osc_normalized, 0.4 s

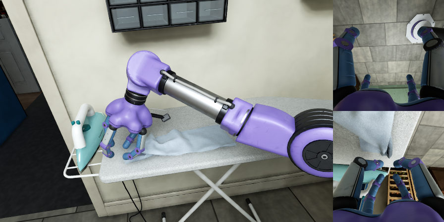R 795 -26 945, 28 31 -91, -17 95 27, 46, tips 0 -33 179, 32 0 179, 0 33 179, -32 0 179. L 444 406 1081, 0 0 -100, 0 -100 0, 195, tips 0 110 179, 110 0 179, 0 -110 179, -110 0 179. Camera 360 209 1357, 58 -63 -52, -76 -65 -7

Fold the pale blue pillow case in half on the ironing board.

[0.002, -0.001, -0.195, -0.007, 0.018, 0.012, 0.53, 0.000, 0.000, 0.000, 0.000, 0.000, 0.000, 0.000, 0.000, 0.000, 0.000, 0.000, 0.000, 0.000, 0.000, 0.000, 0.000, 0.000, 0.000, -1.00, 0.000, 0.000, 0.000, 0.000, 0.000, 0.000, 0.000, 0.000, 0.000, 0.000, 0.000, 0.000]
